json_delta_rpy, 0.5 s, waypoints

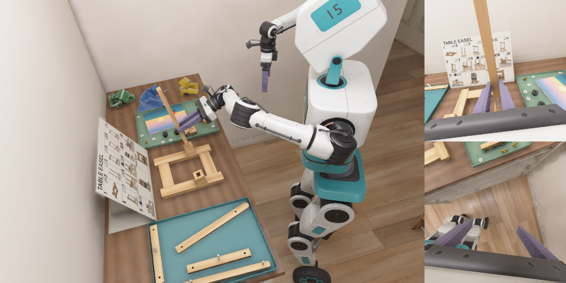R 321 -302 230, 0 0 -100, 0 -100 0, 128. L 663 42 190, 78 44 -45, 50 -87 0, 21. Base. Camera 225 964 1042, 22 -69 -69, -97 -23 -9

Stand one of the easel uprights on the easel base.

{"right": {"position": {"x": 0.1, "y": -0.2, "z": 0.5}}, "left": {"position": {"x": -3.8, "y": -1.1, "z": -12.6}, "rotation": {"roll": 0.0, "pitch": -0.1, "yaw": -0.1}, "grip": 0.00}}
